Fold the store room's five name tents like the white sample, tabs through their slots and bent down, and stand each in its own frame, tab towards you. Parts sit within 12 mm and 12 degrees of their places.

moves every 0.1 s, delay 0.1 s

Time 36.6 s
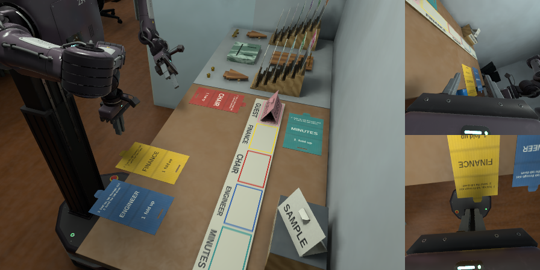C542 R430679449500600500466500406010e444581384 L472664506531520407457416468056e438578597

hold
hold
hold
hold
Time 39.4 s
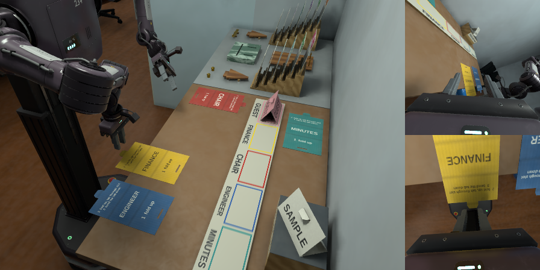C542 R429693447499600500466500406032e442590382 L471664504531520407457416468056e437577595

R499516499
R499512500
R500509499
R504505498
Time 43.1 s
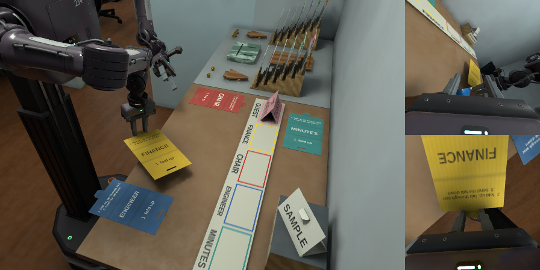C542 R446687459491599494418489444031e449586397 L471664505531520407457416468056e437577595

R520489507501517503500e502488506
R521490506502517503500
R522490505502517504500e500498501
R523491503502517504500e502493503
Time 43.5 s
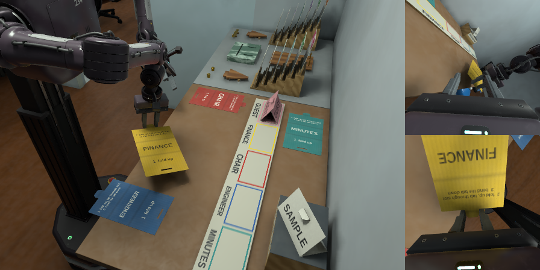C542 R456682463485599499407485467031e449582399 L471664505531520407457416468056e437577595

R524491503502518503500e501493503
R524491501502518503500e501499500
R524490500503517502500e500500497
R524491499503517502500
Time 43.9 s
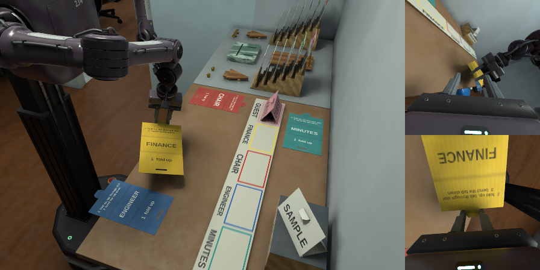C542 R467679464479598507402480493031e449580399 L471664505531520407457416468056e437577595

R525492498503518503500
R525492496503518502500
R525491495503517502500
R523491494504517502500
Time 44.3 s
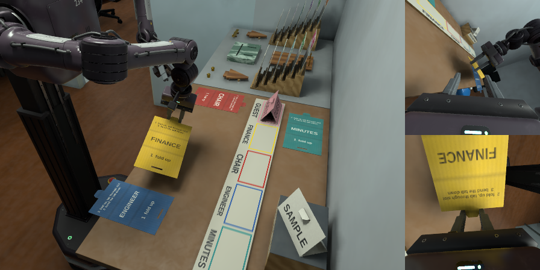C542 R480675463479596518406476522031e449582397 L471664504531520407457416468056e437577595

R523491493504518501500
R523491492504518501500 L497499493500498500500
R523491491504518501500 L495499482500495500500
R522492489504518501500 L493499470500492500500
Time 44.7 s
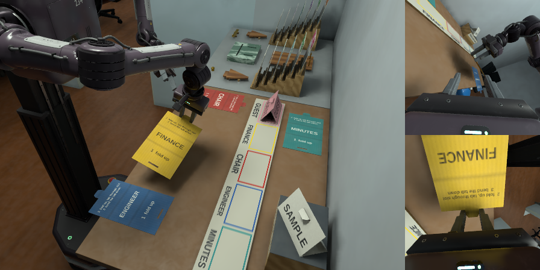C542 R490671460483594528414472542031e448583394 L471664503532520407457416467056e437578595

R521492488504517501500 L490499460500489500500
R520491488504517501500 L488499455500487500500
R520491487504518500500 L488499455500487500500
R519491486504518500500 L489499455501487500500
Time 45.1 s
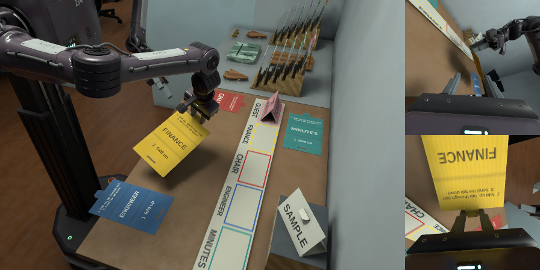C542 R500668456490592538429467562031e446585390 L468664487546520413463416461056e440590593

R517492485504518500500 L489500455501487500500
R516492484504518499500 L488501456500487500500
R515491484504518499500 L489503458500489499500e495565461
R514491483504518499500 L491506460500492499500e494554460
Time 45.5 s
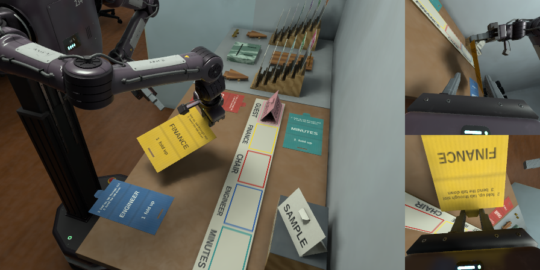C542 R509664449502590544449463577031e443587383 L463664468562520424472416454056e441618583

R513492483504518499500 L493512463500496500500e494541463
R511492485503516499500 L494515467
R507494488503512499500 L495515472500499500500
R503496493502507499500 L496513477
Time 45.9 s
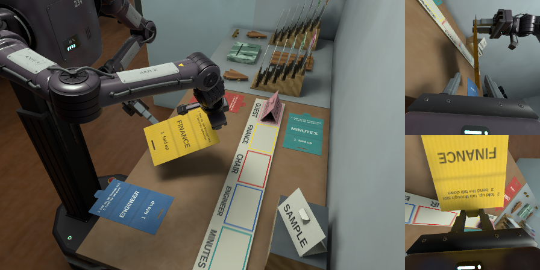C542 R515661442515587547470459586031e438590376 L460669451568520429475416452056e438637567

R501498497500503499500 L497509482
L498505489
R499499501500500500500 L498502496
hold
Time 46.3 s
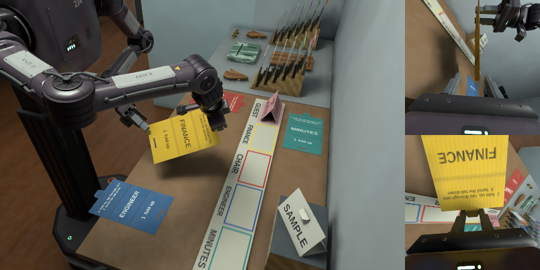C542 R516660440519586547476458587031e437591374 L459673443568520430475416452056e436643559

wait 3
L499500500500500500460
L499500500500500500460
L499499500500500500460
hold
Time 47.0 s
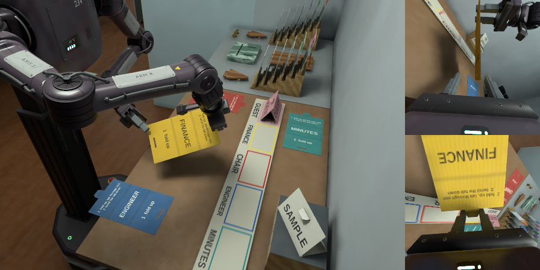C542 R516660440519586547476458587031e437591374 L459674443568520430475416452056e436643559

hold
L499500501500500500460
L499500501500500500466
hold
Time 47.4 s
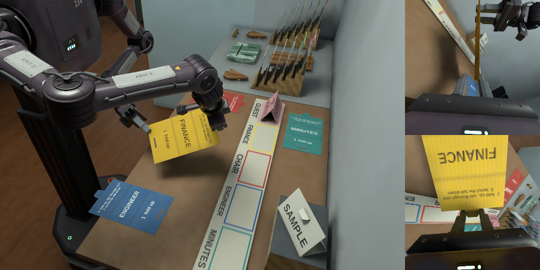C542 R516660440519586547476458587031e437591374 L459674443568520430475416452016e436643559

hold
hold
hold
hold
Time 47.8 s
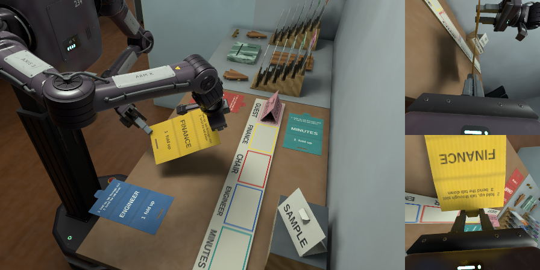C542 R516660440519586547476458587031e437591374 L459674443568520430475416452001e436643559

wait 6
R498499500500500500514
R498499500500500500511
hold
hold
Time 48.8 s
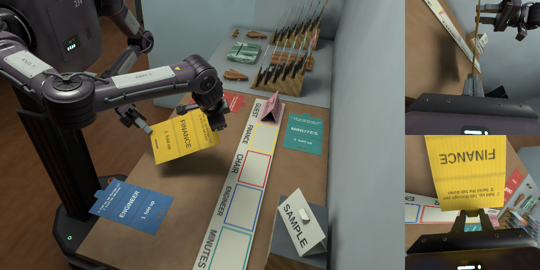C542 R516660440519586547476457587038e436591373 L459674443568520430475416452001e436643559

hold
hold
R499498498501499501500 L498499502499501500500
R498494495503498502500 L496499504498503500500
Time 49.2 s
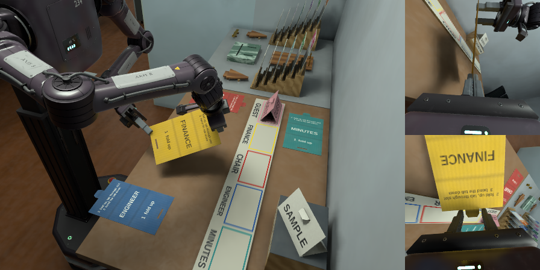C542 R516660440519586547476457587042e437591373 L459674443568520430475416452001e436643559

R496491491508496503500 L492499507496506501500
R493492485512493504500 L488498510494508502500
R490495480515491506500 L486497512492510502500
R488498477516491506500 L485497512492510502500
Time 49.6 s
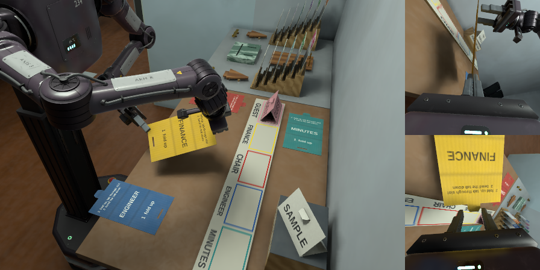C542 R514657434510579560471444578042e436591372 L455673447560516422473412461001e439637567

R485500475515491506500 L486498513492510502500
R481502473515491506500e510492512 L486498513492511502500
R477502473516491506500e511489514 L487498512492511502500
R471503473515491506500 L487499512492510502500
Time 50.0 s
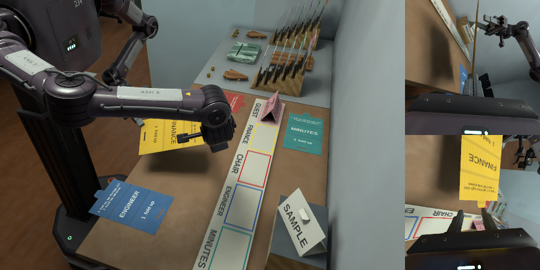C542 R508658424495565576468427561042e437589374 L450672452548509413471408475001e441631572

R466502476515491506500 L486499512492510502500
R461502481516491506500 L486499511492510502500
R457501488516491507500 L487500511492510502500
R456500496515491507500 L487499511492511502500
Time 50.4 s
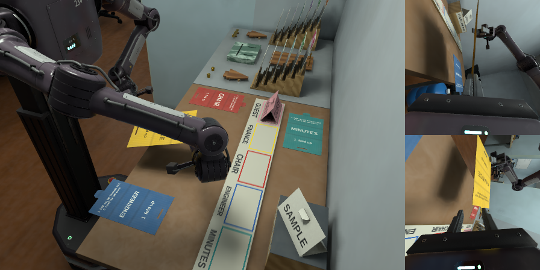C542 R495659414479545587469413537042e439588376 L445672457534499406472404491001e442625577

R460498504515492506500e493504490 L488499510492510502500
R465498512514492506500e492506490 L490500509493509502500
R472500519510494504500e492507492 L492500506495507501500
R482502523504497502500e494506494
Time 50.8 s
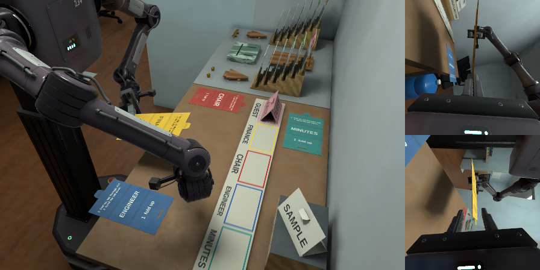C542 R478659415465522591474404513042e435589371 L440672461520489403475403506001e443623578

R489503521e496506497
R492502517e498505497 L499500500
R495501510e499504499
Re501502501
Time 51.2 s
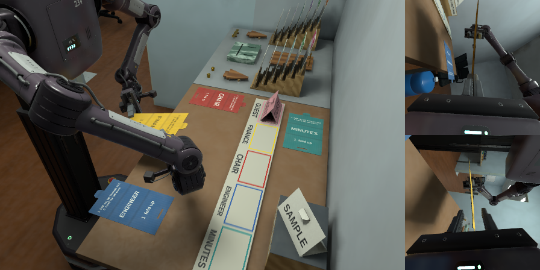C542 R472660424462518591476403509042e432592368 L439672462517487402476403508001e443623578

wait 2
R498499500500500500460
R498499500500500500460
R499499500500500499460
hold
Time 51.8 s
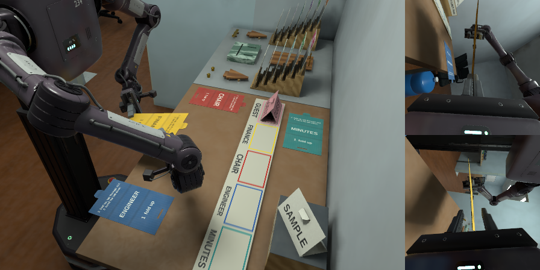C542 R472660424462518591476403509042e432592368 L439672462517487402476403508001e444623578

R499499501500500500500
R498499501500500500466
hold
hold
